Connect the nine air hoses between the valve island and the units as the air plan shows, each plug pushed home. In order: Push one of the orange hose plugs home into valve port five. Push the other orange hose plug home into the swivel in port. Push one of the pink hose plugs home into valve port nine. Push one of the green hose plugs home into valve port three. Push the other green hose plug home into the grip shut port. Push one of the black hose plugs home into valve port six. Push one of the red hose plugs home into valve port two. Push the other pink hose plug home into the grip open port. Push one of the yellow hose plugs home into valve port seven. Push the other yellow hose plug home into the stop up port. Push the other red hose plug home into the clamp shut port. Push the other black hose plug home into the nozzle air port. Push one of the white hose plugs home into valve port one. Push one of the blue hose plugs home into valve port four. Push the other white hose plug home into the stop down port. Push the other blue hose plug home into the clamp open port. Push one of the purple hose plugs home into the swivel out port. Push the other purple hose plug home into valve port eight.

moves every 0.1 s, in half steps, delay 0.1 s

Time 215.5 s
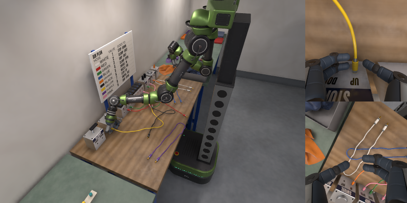C538 R546692629517598503518500402026t500478629i512521630m488521630e610679585 L420733463500600500453500412027t500522629i512479631m488479631e515670484

L560434531500464500500
L595446553504450500500
L623460569508438503500
L645470579513426508500
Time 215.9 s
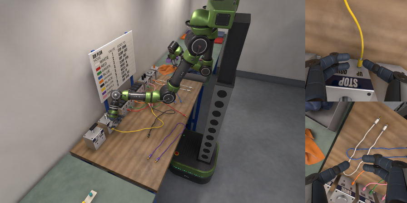C538 R546692629517598503518500402026t500478629i512521630m488521630e610679585 L428723467499600500468499405027t500522629i512479631m488479631e520672486

L653472580516420516500
L655474578519416526500
L648476576524416535500
L638480578532416544500
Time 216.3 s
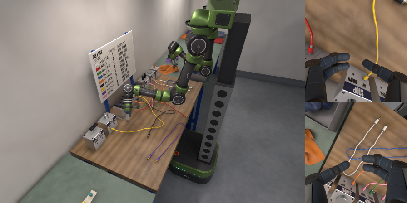C538 R546692629517598503518500402026t500478629i512521630m488521630e610679585 L450719479489599505508506401027t500522629i512479631m488479631e539678488

L631480583540416547500
L624480592548414546500
L621480600555414536500
L620482604559414525500
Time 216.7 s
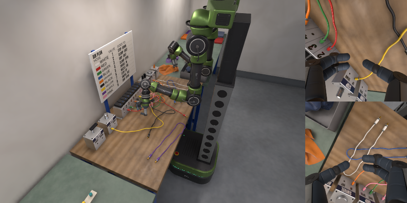C538 R546692629517598503518500402026t500478629i512521630m488521630e610679585 L470715493460591512547531417027t500522629i512479631m488479631e567679485

L627482601560414509500
L640484592558414495500
L649482582554414479500
L650480574548416468500
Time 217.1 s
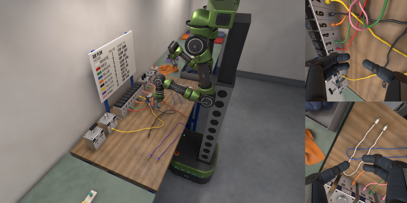C538 R546692630517598503518500402026t500478629i512521630m488521630e610679585 L489712510444581515572557460027t500522629i512479631m488479631e586674475

L645478569539416459500
L639480564528418450500
L631482565517420443500
L622480572509422438500
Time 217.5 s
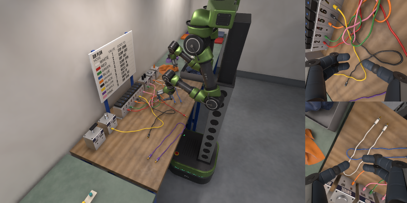C538 R546692629517599503518500402026t500478629i512521630m488521630e610679585 L512709521453588510588546511027t500522629i512479631m488479631e590670462

L616476576498428438500
L615472581492436438500
L608474573489446447500
L590480561489454459500
